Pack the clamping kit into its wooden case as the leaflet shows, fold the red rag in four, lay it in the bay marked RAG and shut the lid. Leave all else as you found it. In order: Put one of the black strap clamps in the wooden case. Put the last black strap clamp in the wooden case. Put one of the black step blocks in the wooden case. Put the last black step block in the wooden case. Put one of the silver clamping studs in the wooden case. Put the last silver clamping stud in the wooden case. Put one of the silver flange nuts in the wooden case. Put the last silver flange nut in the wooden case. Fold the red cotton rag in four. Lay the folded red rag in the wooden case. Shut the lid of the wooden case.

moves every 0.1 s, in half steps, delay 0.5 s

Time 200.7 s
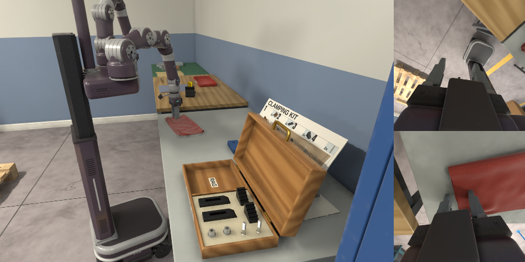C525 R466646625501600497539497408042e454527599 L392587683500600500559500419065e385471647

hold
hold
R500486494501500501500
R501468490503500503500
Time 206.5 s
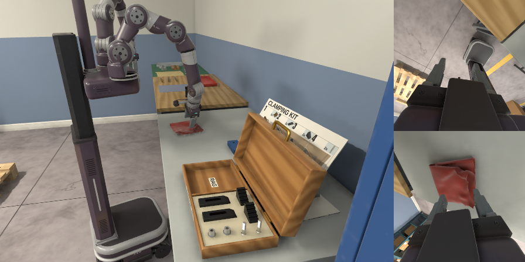C525 R490631567485592537535540415065e477514540 L393587682500600500559500419065e385471647

R501490496478500491500
R503490494480500493500
R498494496486500495500
R497498497493500496500
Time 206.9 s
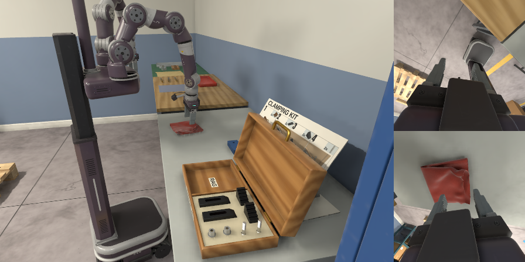C525 R490628566494599514537516408065e476506550 L393587683500600500559500419065e385471647

hold
hold
hold
R499498499
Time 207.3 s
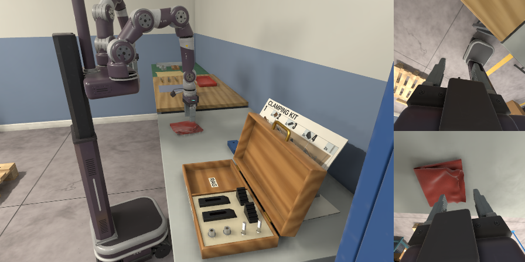C525 R490626566499600501538501407065e481501559 L393587683500600500559500419065e385471647

Re512500511
hold
hold
hold
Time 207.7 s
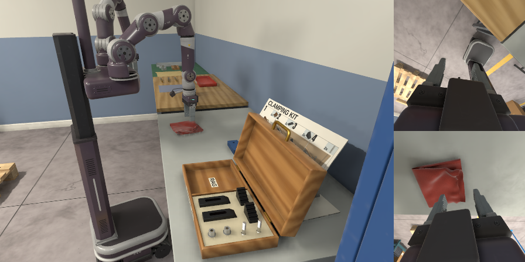C525 R490626566500600500538500407065e482501560 L393587683500600500559500419065e385471647

hold
hold
hold
R498498496
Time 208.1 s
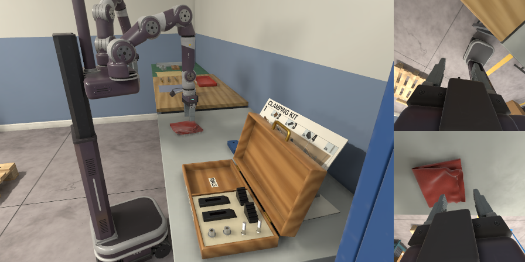C525 R490626566500600500538500407065e483501561 L393587683500600500559500419065e385471647

hold
hold
hold
R500510503
R499524504501500501500
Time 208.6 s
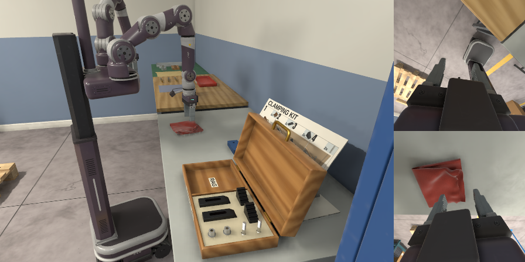C525 R490626566500600500538500407065e483501561 L393587683500600500559500419065e385471647

R496530504504500501500
R496528504
R494532503507500501500
R495548506509500502500
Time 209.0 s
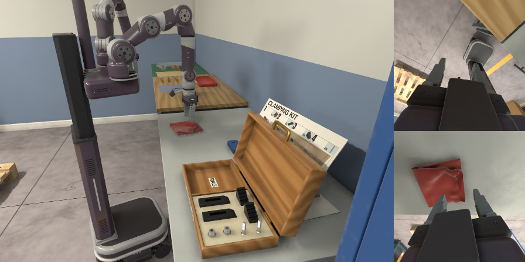C525 R490626566500600500538500407065e483501561 L393587683500600500559500419065e385471647

R493556507507500504500
R497546506
R499532501
R499524499
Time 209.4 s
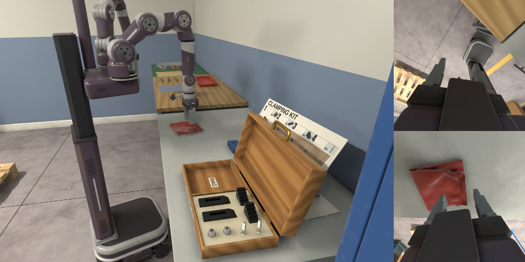C525 R490633567499600501538502407065e480509559 L393587683500600500559500419065e385471647

R499518499501500499500
R497510497
hold
hold
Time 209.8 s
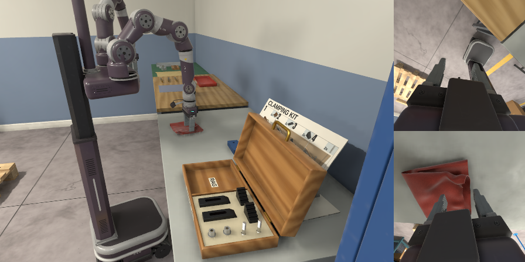C525 R490643569497600505538506408065e478520558 L393587683500600500559500419065e385471647

hold
R500502497501500501460
R500502497501500501460
R499502499500500500460
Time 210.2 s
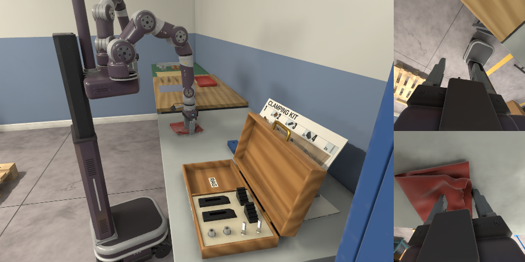C525 R489646569498600505538506408065e478522558 L393587683500600500559500419065e385471647

R499500499500500500490
R499502499500500500490
R499502499500500500490
R499502499500500500493
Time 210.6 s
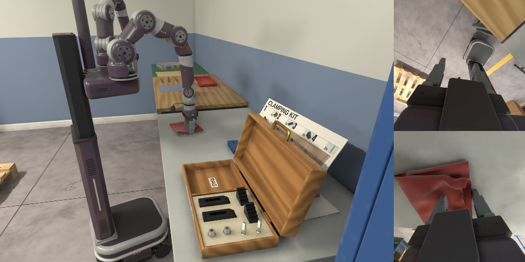C525 R490646569498600506538506408022e478522558 L393587683500600500559500419065e385471647

R499504499500500500494
R500506497
hold
hold
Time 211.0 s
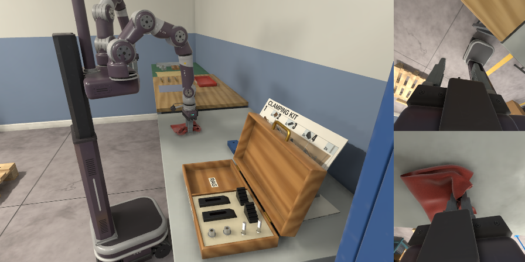C525 R489646569498600506538506408012e478522558 L393587683500600500559500419065e385471647

hold
R499488501496500499500
R499470504493500499500
R499460507491500498500
R495460506491500498500
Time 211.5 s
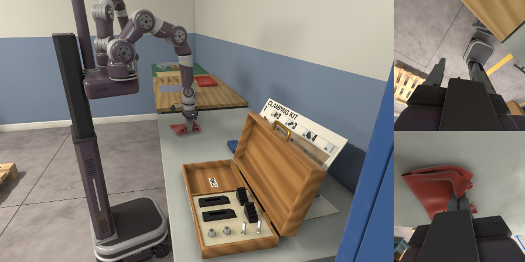C525 R489646569498600506538506408008e477522557 L392587683500600500559500419065e385471647

R494474503
R494488500
hold
hold
